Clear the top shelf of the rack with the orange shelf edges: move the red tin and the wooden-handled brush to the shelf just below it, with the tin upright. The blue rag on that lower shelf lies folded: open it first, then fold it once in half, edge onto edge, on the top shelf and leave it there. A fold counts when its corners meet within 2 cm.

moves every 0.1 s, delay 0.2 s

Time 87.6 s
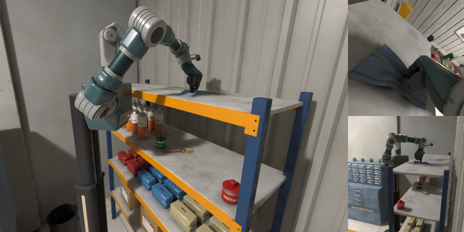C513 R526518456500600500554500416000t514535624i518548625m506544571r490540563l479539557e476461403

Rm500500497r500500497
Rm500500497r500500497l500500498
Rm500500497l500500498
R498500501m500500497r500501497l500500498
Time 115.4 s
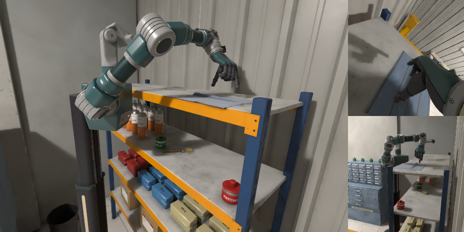C513 R555508432494600496567501426072t515488623i516605624m506544580r490540573l479537570e484469393

R494499496499497499500r500500496l501500497
R486499489497492497500t500504501i500499500r500500497
R479497481496489495500t500501500i499497501
R475497477496487493500t500507502i499491502m500500499r500500498l500500499
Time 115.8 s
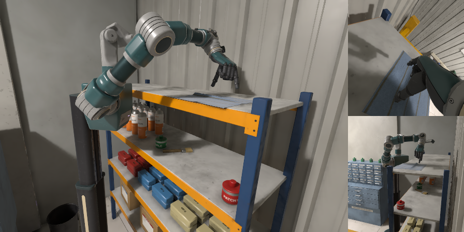C513 R553508430496600494571498430068t515490624i516603625m506544575r490540567l479539560e481468388

R474497476496486493500t500504501i500495501m500499500r500500499e472496458
R475497476496485493500t500508502i500493502m500500499
R475497477496485493500t500514502i500488502m500500497r500501498l500500498
R475498477496486492500t500502499i500498499m500501500r500500501l500500501
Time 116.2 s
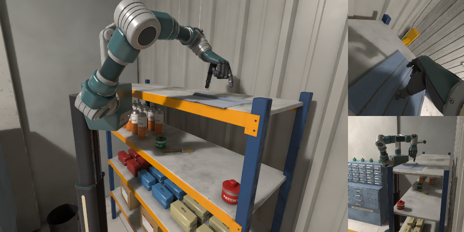C513 R545507420507599489581488443060t515495625i515596626m506543574r490540566l479539559e473466375

R475498476497486492500i500502498m500500501r500500501l500500501
R474497476497486492500t500496498i500506498
R474497475497486492500t500501499i500499499e464522458
R474498476498485492500t500505500i500495500
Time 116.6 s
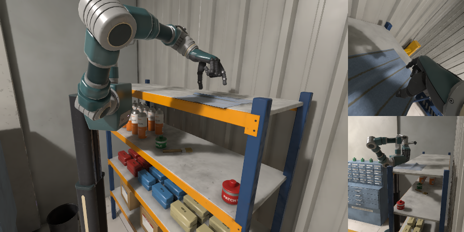C513 R534506408523596488590474465055t515499625i515594625m506544574r490540566l478539560e457472352

R474498476499485492500t500505500
R475498475499486492500t500505500i500495500
R475497475499486492500t500505500i500495500
R475498475500485492500t500505500i500495500
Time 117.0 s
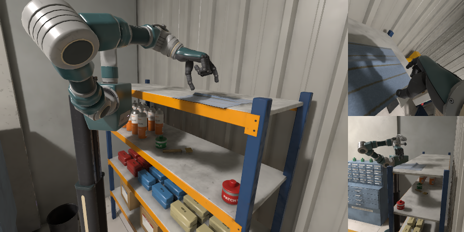C513 R524505397537592492591462485047t515504624i515589625m506544574r490540566l478539560e442486335

R475498475501485492500t500505500i500495500
R475499475501485492500t500504500i500495500
R479500480501485491500t500504500i500495500
R483503487501484490500t500504500i500495500
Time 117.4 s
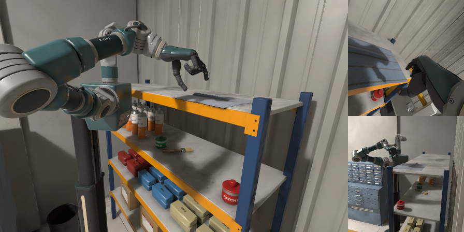C513 R516504387548588501588452503039t515509624i515583625m506544574r490540566l478539560e430504325

R489506495502484490500
R493508501503484490500t500504500
R498510506503484490500i500496500r500500499
R502512511504484490500t500510499i501489499m500500498r500500497l501500498
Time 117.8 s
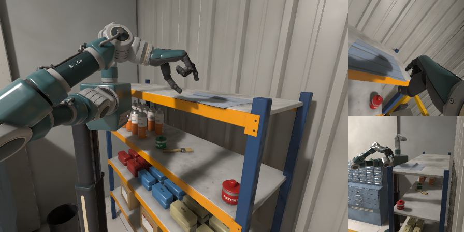C513 R510505383558580515577440521032t515513624i515578625m506544574r490540566l478539560e417526322

R504513515505484490500t500501500i500498500m500500501r500500499l501500500
R505513516505484490500i500503500m500500501r500500501
R507517517505485491500m500500501l500500501
R509521517505486492500
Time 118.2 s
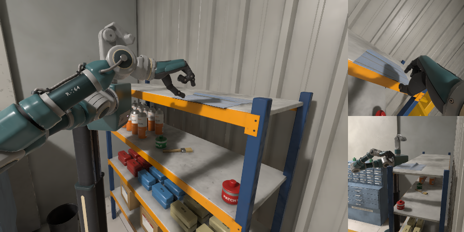C513 R511511389563568537559427534026t515518624i515574625m506543574r490540565l479539559e409538324

R510523515504490494500
R509521511
R505515508
R501506505500500500500
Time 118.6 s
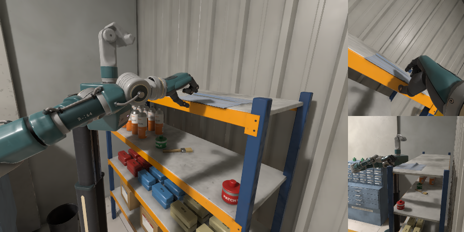C513 R515518394563560549547420537029t515516624i515577625m506544574r490540566l479539560e409539324

hold
hold
R502502507
R505505512
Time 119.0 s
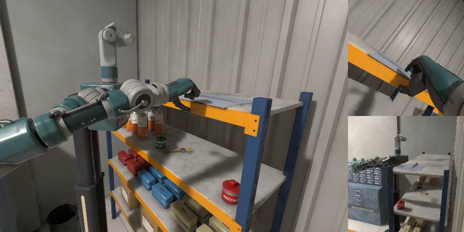C513 R516521395562560550547420537029t515516624i515577625m506544574r490540566l479539560e409539324

R504508512
R502509508
R498506503
R495503500
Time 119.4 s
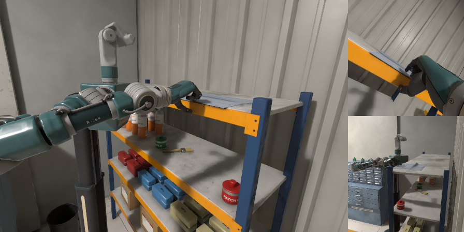C513 R518524399562560550547420537029t515516624i515577625m506544574r490540566l479539560e411536323

R493501498
R493500498
hold
R498500502i500497500
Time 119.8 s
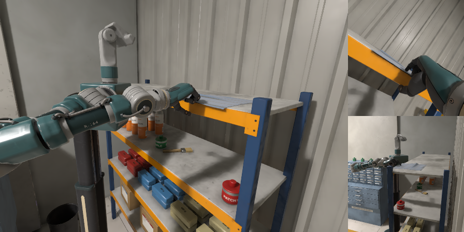C513 R516525397563560550547420537030t515516624i515579625m506544574r490540566l479539560e409538324

hold
Ri500497500
R500499503
R502494503i500496500
R505490504t500501500
R508490505i500499500
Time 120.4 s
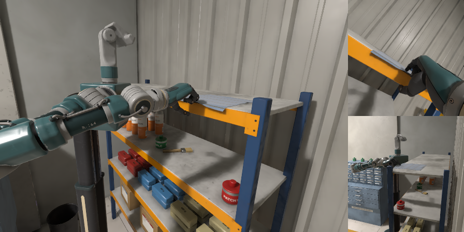C513 R516525397562560550547420537030t515516624i515578625m506544574r490540566l479539560e409538324

R509493505t500503500i500498500
R506495504t500503500i500496500
R501497503t500509499i501490499m500500498r500500498l500500498
R497498501t500504500i500497500m500500501r500501500l501500500
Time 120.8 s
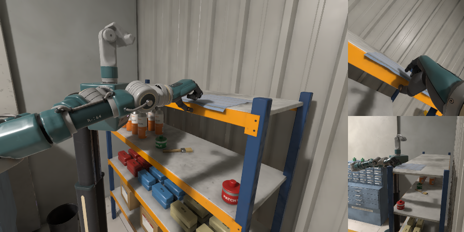C513 R520522398562560550548420537027t515518624i515575625m506544574r490540566l479539560e413534323

R496498501t501506499i501493499m500500499r500500499l500500499
R497498501t501515497i502485496m500500498r500501498l500500498
R498498502t500502500i500496500m500500501r500500501l500500501
R498498502t499501501i499501501r500500501l500500501
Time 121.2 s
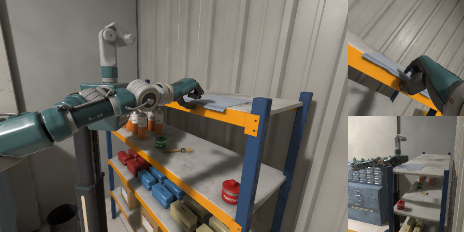C513 R519521398562560550547420537018t515523624i515569625m506543574r490540566l479539559e412534323

R497498502t500499501i499502501m500500502
R497498501t501513497i501488496m500500498r500500498l500500498
R497498501t500502500i500497500m500501500r500500501l501500500
R497498501t499502501m500500501r500500501
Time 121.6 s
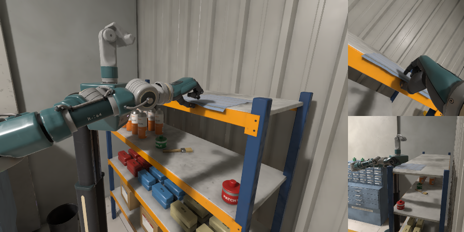C513 R519521397562560550547420537011t515528624i516564625m506543574r490540566l478539559e412535323

Rt499498502i499504503r500500501l500500501
R497499501i500499501
R497498501t500504500i500497500
R497498501t500505500i500495500
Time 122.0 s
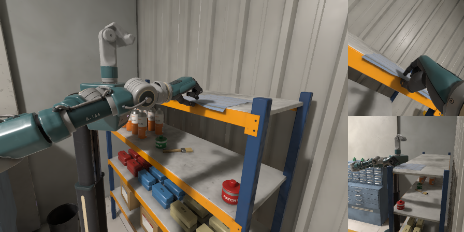C513 R518520397562560550547420537004t515533624i516561625m506543575r490540566l479539559e411535323

R497498501i500496500
Rt500504500i500496500
Rt500504500i501495500
Rt500504500i501495500
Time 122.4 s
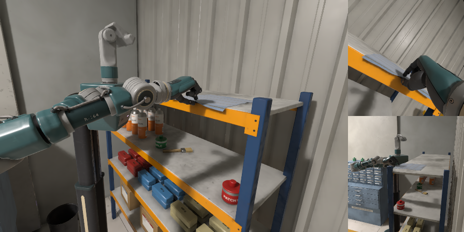C513 R517520396562560550547420537000t515537624i516557626m506543575r490540566l478539559e411536323

Rt500505500i501494499
Rt500507499i501493498
Rt500508499i500497499
R499500503t501509497i502490497m500500499
